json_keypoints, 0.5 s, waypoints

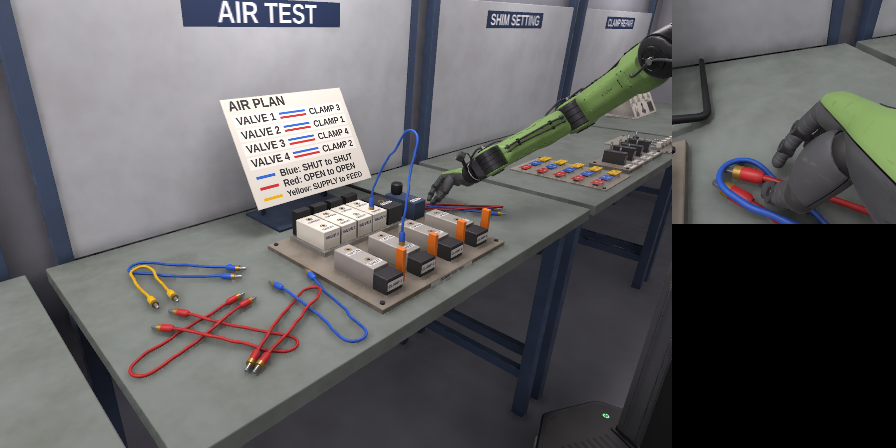R 375 -579 873, 54 -13 -83, -20 -98 2, 2, tips 20 31 125, 21 62 126, 6 33 91, -17 145 97. Base. Camera 1030 623 1361, -25 -88 -39, -96 27 0
{"arm": {"points": [310.6, -563.5, 972.7, 377.0, -568.0, 872.3, 372.7, -589.6, 872.8], "thumb": [20.0, 30.6, 124.6], "index": [21.5, 61.9, 125.6], "middle": [5.7, 33.4, 91.3], "ring": [-17.5, 144.9, 97.4]}, "base": [0.0, 0.0, 0.000]}

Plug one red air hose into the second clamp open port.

{"arm": {"points": [312.7, -565.0, 963.8, 377.4, -568.5, 862.3, 373.1, -590.3, 862.7], "thumb": [19.9, 30.8, 124.6], "index": [21.5, 61.8, 125.6], "middle": [5.7, 33.4, 91.5], "ring": [-17.6, 144.8, 97.5]}}
